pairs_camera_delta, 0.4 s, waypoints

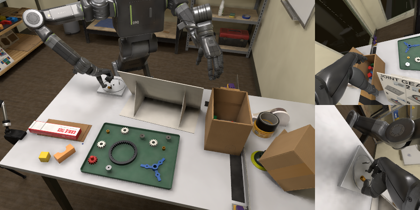R -297 -123 1356, 39 77 50, 37 -63 69, 14, tips 17 26 106, 17 66 107, 6 44 74, -9 40 66, -21 39 60. L 200 -149 940, -2 74 68, -38 -63 68, 96, tips 15 12 123, 21 -106 124, 4 -106 125, -13 -107 122, -28 -104 102. Base. Camera 871, 2 -74 -67

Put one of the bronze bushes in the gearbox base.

R: position x=+6 y=+10 z=+4 grip=-1 thumb thumb_x=+1 thumb_y=+1 thumb_z=+1 index index_x=+0 index_y=+1 index_z=+1 middle middle_x=+0 middle_y=+0 middle_z=+0 ring ring_x=-1 ring_y=+0 ring_z=+0 little little_x=+0 little_y=+0 little_z=+0 | L: position x=+0 y=+0 z=+0 | base forward=+0 left=+0 turn_left=+0.0
